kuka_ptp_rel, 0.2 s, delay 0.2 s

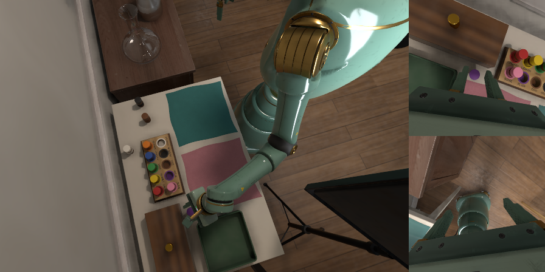R joints 89 33 -110 110 -126 84 -124, 391 -128 961, 0 0 -100, 0 -100 0, 110. L joints -18 15 76 103 61 -96 18, 105 695 922, 29 41 -86, 81 -58 0, 36. Torso joints 423. Base. Camera 81 637 1738, 13 -25 -96, -88 -48 0

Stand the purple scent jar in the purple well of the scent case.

L: PTP_REL {A1 0.05, A2 -0.49, A3 -0.25, A4 -0.47, A5 -0.57, A6 1.16, A7 -0.86}
L: GRIP(40.6)
